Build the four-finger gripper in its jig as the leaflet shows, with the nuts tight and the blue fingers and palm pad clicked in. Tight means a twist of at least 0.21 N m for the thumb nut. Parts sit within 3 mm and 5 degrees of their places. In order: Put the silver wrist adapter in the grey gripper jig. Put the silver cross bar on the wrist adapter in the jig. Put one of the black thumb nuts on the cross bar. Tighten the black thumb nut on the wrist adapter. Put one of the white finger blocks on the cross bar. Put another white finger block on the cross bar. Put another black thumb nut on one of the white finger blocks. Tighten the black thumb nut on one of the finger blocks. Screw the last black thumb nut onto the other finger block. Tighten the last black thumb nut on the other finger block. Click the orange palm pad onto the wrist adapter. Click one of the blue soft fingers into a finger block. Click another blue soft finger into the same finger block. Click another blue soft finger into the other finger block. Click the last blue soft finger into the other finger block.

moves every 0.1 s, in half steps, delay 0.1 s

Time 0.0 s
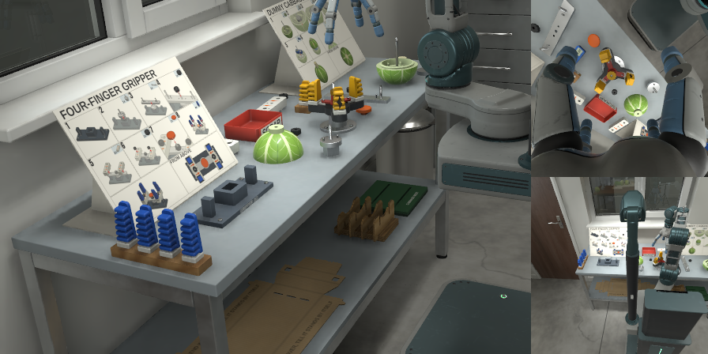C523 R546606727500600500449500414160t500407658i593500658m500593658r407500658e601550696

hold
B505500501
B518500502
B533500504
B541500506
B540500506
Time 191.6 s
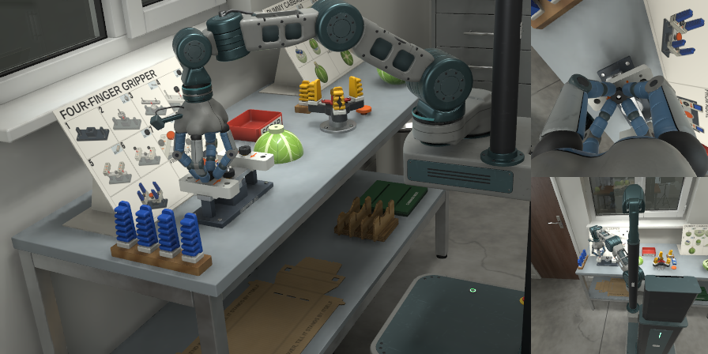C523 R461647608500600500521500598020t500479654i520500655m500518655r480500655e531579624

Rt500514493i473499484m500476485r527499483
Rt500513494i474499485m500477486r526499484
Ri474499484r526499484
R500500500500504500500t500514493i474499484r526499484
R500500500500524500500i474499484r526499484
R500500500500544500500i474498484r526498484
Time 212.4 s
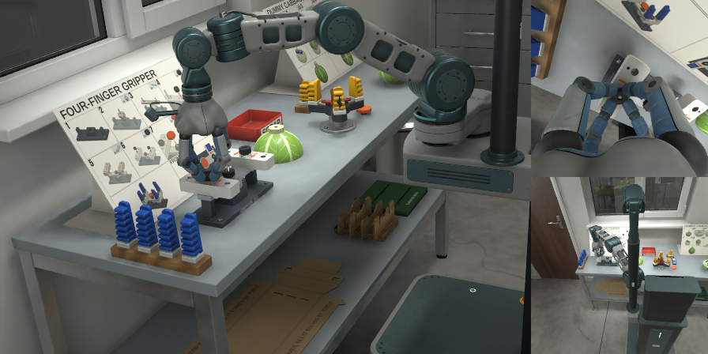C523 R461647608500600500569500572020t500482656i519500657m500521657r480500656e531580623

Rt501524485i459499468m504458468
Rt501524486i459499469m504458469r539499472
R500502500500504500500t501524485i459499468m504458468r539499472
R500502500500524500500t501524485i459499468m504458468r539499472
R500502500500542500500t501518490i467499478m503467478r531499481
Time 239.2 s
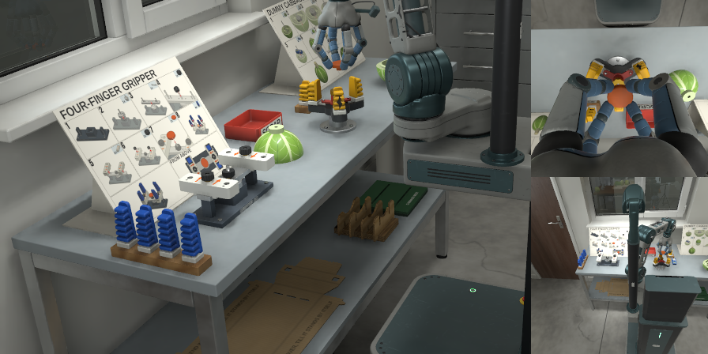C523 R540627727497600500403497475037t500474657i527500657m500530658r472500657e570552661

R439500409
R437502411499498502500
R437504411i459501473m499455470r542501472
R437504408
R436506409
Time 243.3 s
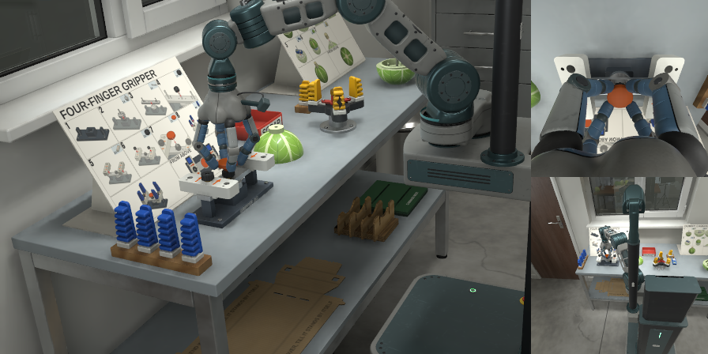C523 R471647624497600499404497474036t500474657i527500657m500530657r472500657e543568630

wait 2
R500496500t500516493i477500489m500475489r523500489
R500500500t500499500i501500500m500499500r501500500
Rt500498500i502500500m500502500r498500500
Rt500496500i504500500m500504500r496500500
Rt500493500i506500500m500506500r493500500
Rt500492500i507500500m500506499r493500500
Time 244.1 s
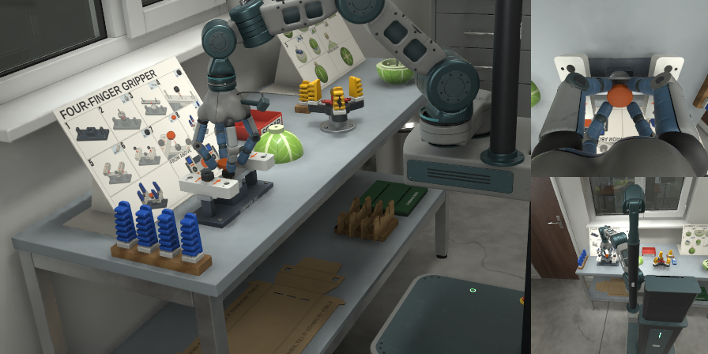C523 R470647624497600499404497474043t500471657i531500657m500533658r469500657e543568630

Rt500495500i504500500m500503499r496500500
R502494501r499500500
R502466501501500498500m500499500
R500434500501500496500
R500418500
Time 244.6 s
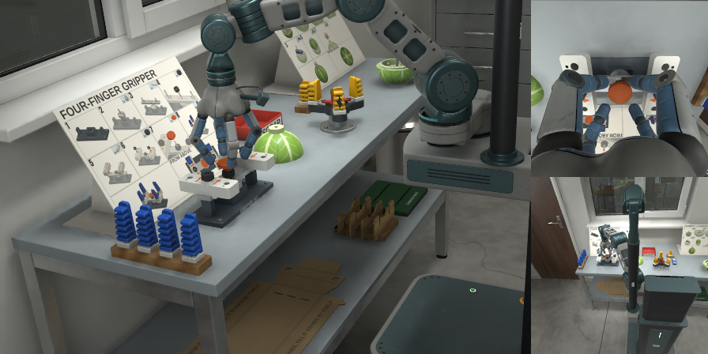C523 R471642624497600500404497473054t500464657i536500657m500537657r463500657e544567630

R499420502500500497500
R500438500500500497500
R500460500
R500482500
hold
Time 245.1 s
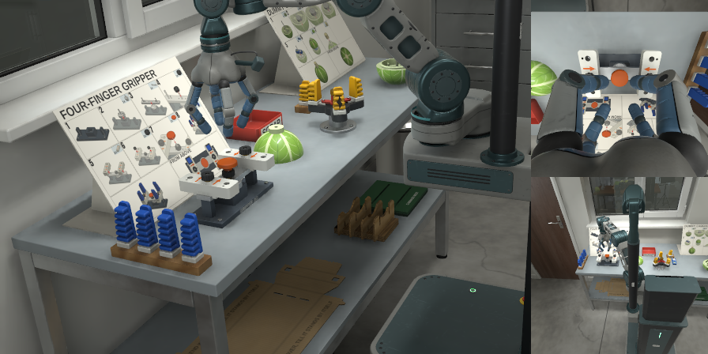C523 R471626624499600500404499474054t500464657i536500657m500536657r463500657e543565632

R499500502
hold
hold
B495500504
B485500511
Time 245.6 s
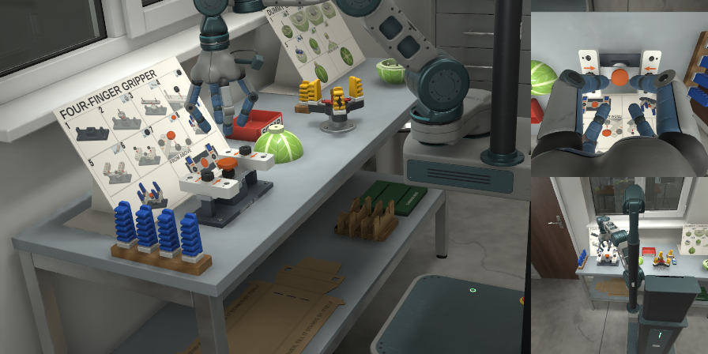C523 R471626624500600500404500474054t500464657i536500657m500536657r463500657e542565632

B474500519
B465499526
R503498497 B456499533
B449498537
B443498540
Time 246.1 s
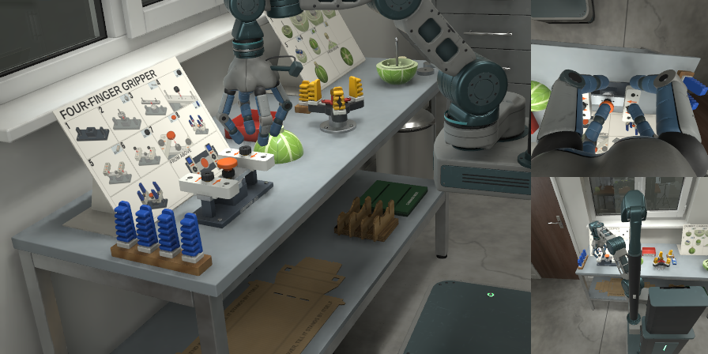C523 R488626605500600500406500466054t500464657i536500657m500536657r463500657e559565618

B438498542
B435497544
B435497546
R501500498 B436497544
B439498541
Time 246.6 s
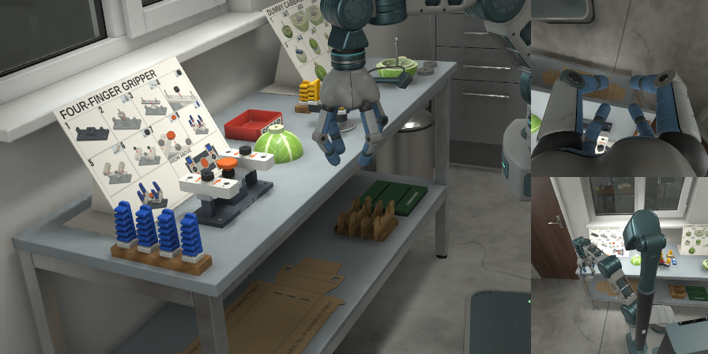C523 R536626565500600500414500449054t500464657i536500657m500536657r463500657e599565594

B444498539
B450498535
R499500502 B457498530
B466499522
B476499515
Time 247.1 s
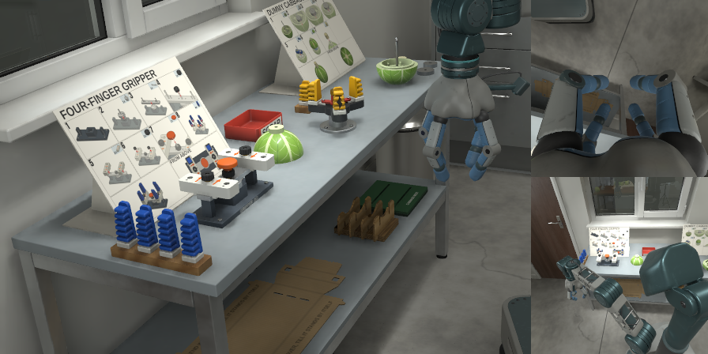C523 R576626541500600500422500437054t500464657i536500657m500536657r463500657e636565578

R495502503 B486500508
B497500504
B506500509
B515500521
B524500535
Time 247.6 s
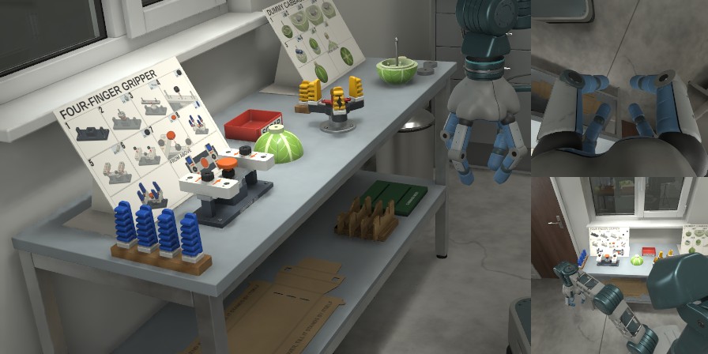C523 R582626537500600500424500435054t500464657i536500657m500536657r463500657e644565575

R501500498 B531501547
B538502557
B543502563
B548503568
R500500500 B551503573
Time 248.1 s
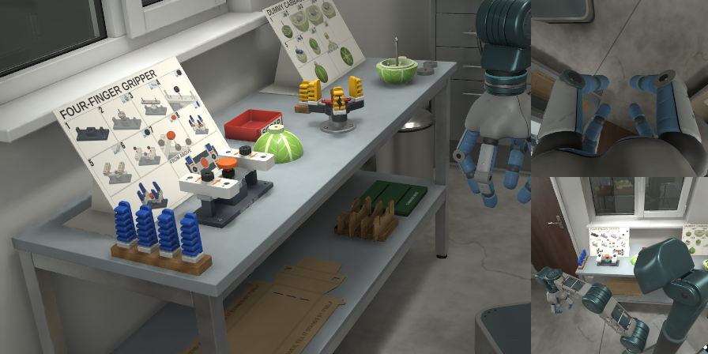C523 R584626515500600500438500421054t500464657i536500657m500536657r463500657e638565565

B553504575
B553504575
B552504574
B550504569
B546503563
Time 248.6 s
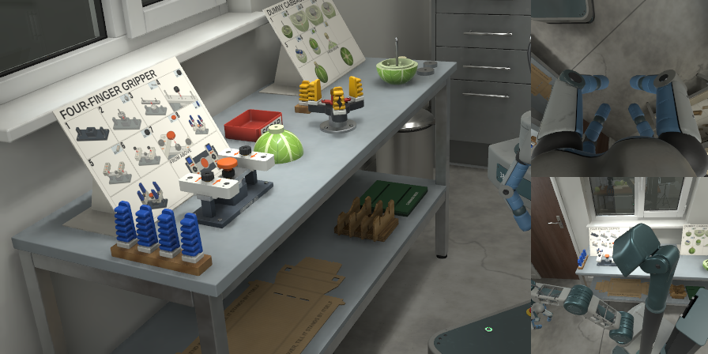C523 R595626483500600500464500407054t500464657i536500657m500536657r463500657e632565548

B540503555
B534502546
B527502536
R497500500 B519501524
B510501513
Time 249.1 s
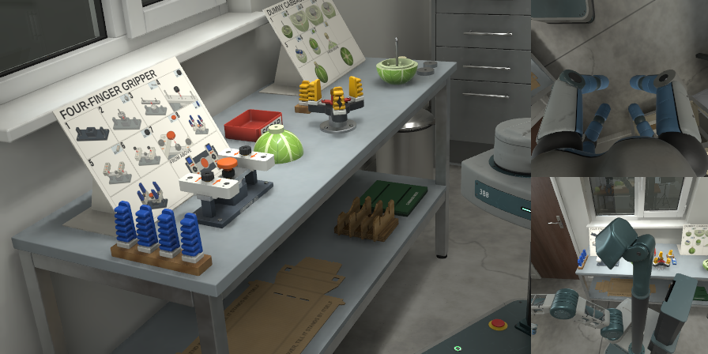C523 R606626466500600500481500402054t500464657i536500657m500536657r463500657e631565534

R497498503 B503501502
B502501493
B504501484
B507501474
R497502500 B510500464
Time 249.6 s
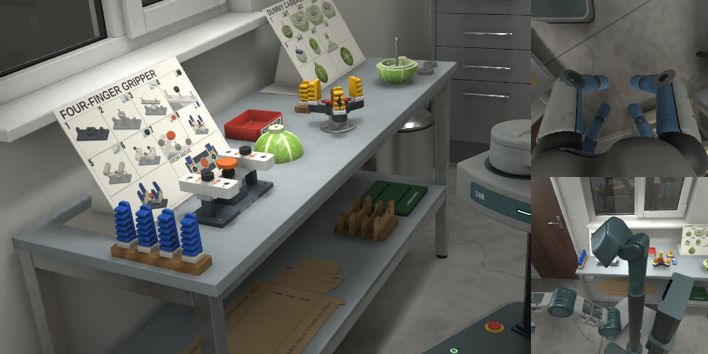C523 R601626464500600500480500402054t500464657i536500657m500536657r463500657e628564532

B512500456
R496500499 B514500449
R497498500 B516500442
B518499434
B520499427
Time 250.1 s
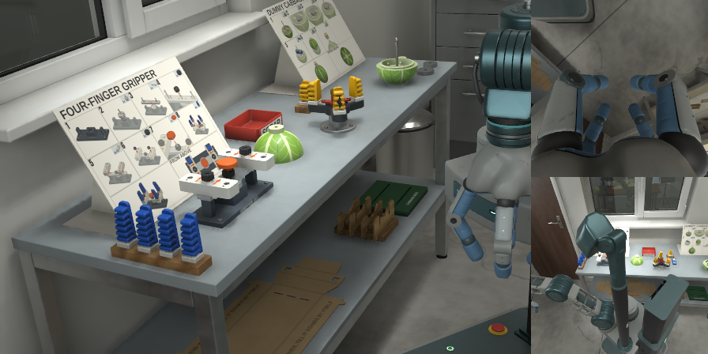C523 R567626469500600500463500407054t500464657i536500657m500536657r463500657e607565531

B522499424
R499500502 B523499420
B523498416
B523498414
B523498416
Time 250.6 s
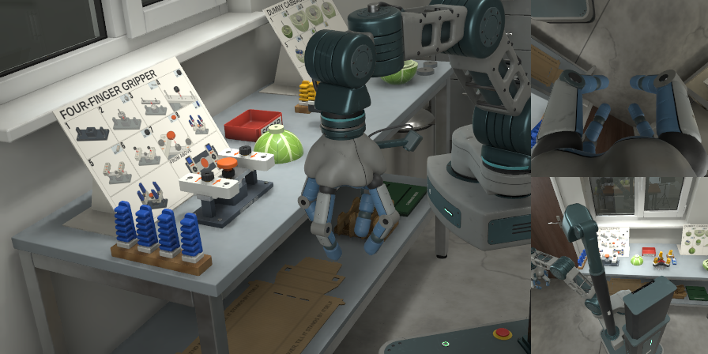C523 R521626487500600500440500420054t500464657i536500657m500536657r463500657e573565537

B523498418
B523498420
B522498423
B521498427
B519498432
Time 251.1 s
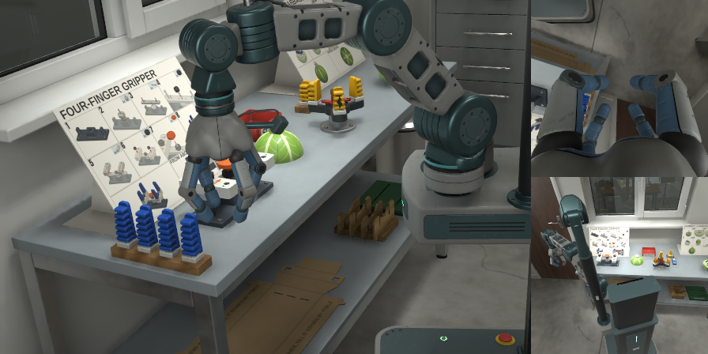C523 R473626526500600500417500444054t500464657i536500657m500536657r463500657e541565554

B518499439
B516499447
R501500498 B514499454
B511499461
B508499471
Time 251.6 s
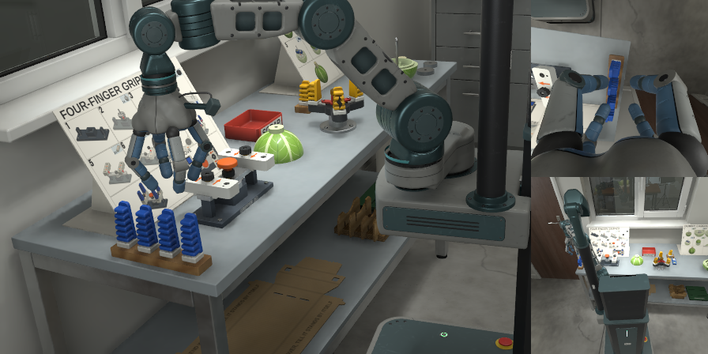C523 R449626559500600500407500463054t500464657i536500657m500536657r463500657e521565573

R503498497 B506499481
B504499490
hold
R501500498
hold
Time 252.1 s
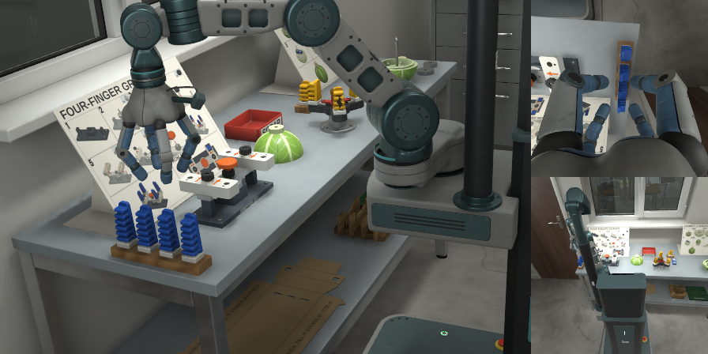C523 R445626567500600500405500468054t500464657i536500657m500536657r463500657e516565579

hold
hold
R500512497500502500500t500501500i498500500m500498500r502500500 B500500500
R497526495500504500500t500506498i490500497m500490497r511500497
R494540492500504500500t500503500i496500499m500496499r505500499
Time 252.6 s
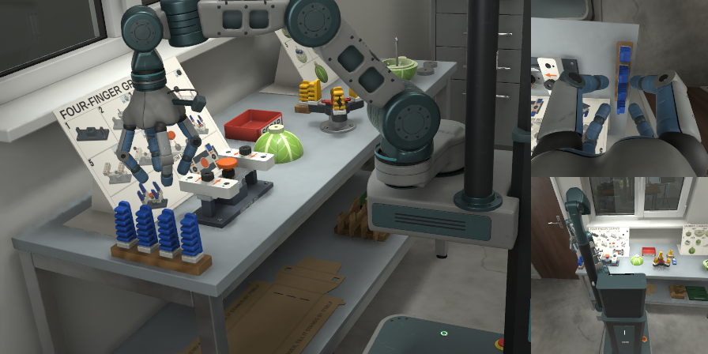C523 R445628566500600500405500469052t500464657i535500657m500535657r465500657e516565579

R495546490500504500500t500508498i488500496m500488496r513500496
R495546490500504500500t500498502i504500502m500504502r496500502
R497538492500504500500t500497501r494500502
R497528495500504500500
R498518499
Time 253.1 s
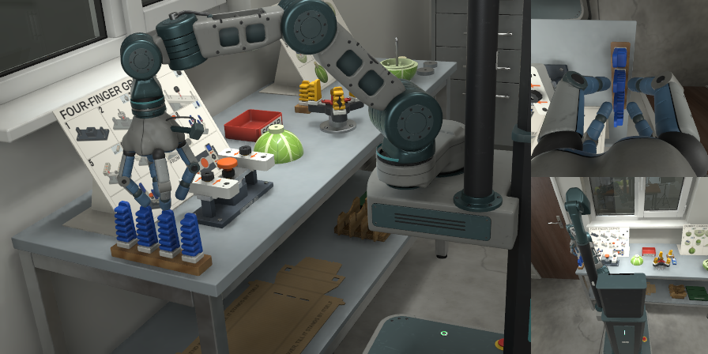C523 R443639564500600500404500472047t500466657i532500657m500532657r468500657e514567577

R500510500
hold
hold
hold
R500514500
R500532500
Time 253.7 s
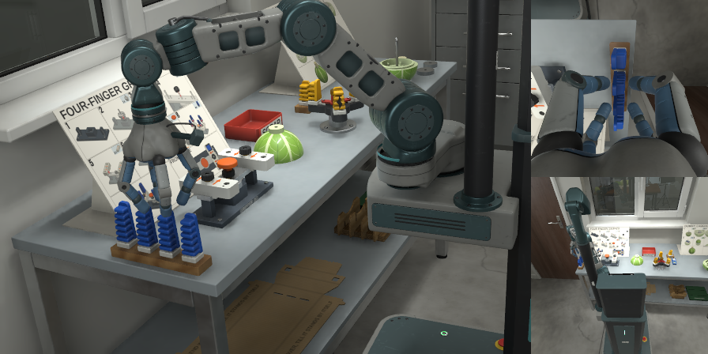C523 R443641564500600500404500473049t500466657i534500658m500534658r466500657e514568577

R499546502
R502554501
R502556501
R500554500e495520493
R499542502
